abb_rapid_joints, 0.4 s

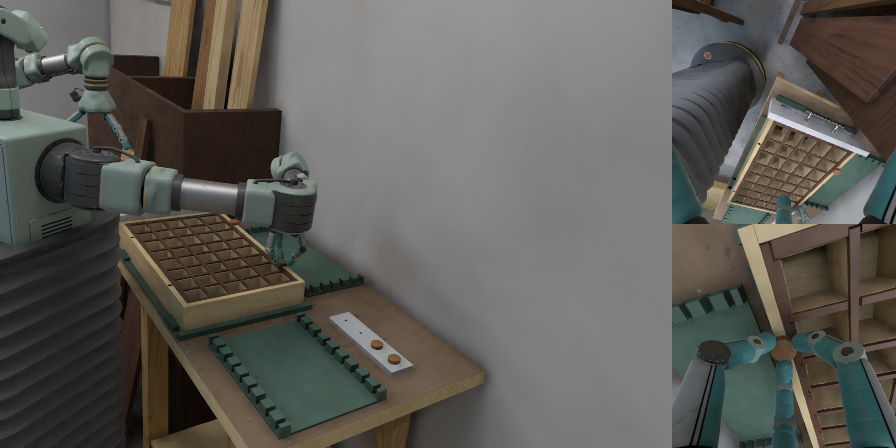R joints 83 64 -86 101 -128 107 77, 468 -391 81, 0 0 -100, -27 96 0, 21, tips 0 -18 146, 15 9 146, -18 11 146. L joints 100 43 -75 109 -127 138 44, 445 209 265, 0 0 -100, 89 45 0, 142, tips 0 109 127, 95 -55 129, -95 -55 129. Torso joints 392. Base. Camera -692 -1046 715, 85 38 -37, 44 -89 11
T_ROB_R: MoveAbsJ [82.7,64.4,-85.7,101.3,-127.7,107.1,77.0], vmax, fine, tool0;
T_ROB_R: g_MoveTo 21.3;
T_ROB_R: Set_thumb [0.0,-18.1,145.8];
T_ROB_R: Set_index [14.6,9.0,146.0];
T_ROB_R: Set_middle [-17.7,10.6,145.8];
T_ROB_L: MoveAbsJ [100.4,43.3,-75.0,109.2,-127.3,137.7,43.7], vmax, fine, tool0;
T_ROB_L: g_MoveTo 142.1;
T_ROB_L: Set_thumb [0.0,109.2,127.0];
T_ROB_L: Set_index [94.9,-54.9,129.0];
T_ROB_L: Set_middle [-94.9,-54.8,129.0];
Set_torso [392.0];
Set_base [0.0,0.0,0.0];

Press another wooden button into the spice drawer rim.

T_ROB_R: MoveAbsJ [82.8,64.5,-85.6,101.5,-127.7,107.2,77.0], vmax, fine, tool0;
T_ROB_R: g_MoveTo 26.8;
T_ROB_R: Set_thumb [0.0,-21.7,146.3];
T_ROB_R: Set_index [17.7,10.8,146.5];
T_ROB_R: Set_middle [-20.8,11.9,146.2];
T_ROB_L: MoveAbsJ [100.4,43.3,-74.9,109.4,-127.3,137.7,43.8], vmax, fine, tool0;
T_ROB_L: Set_thumb [0.0,109.3,126.9];
T_ROB_L: Set_index [95.7,-55.5,128.0];
T_ROB_L: Set_middle [-95.7,-55.4,128.0];
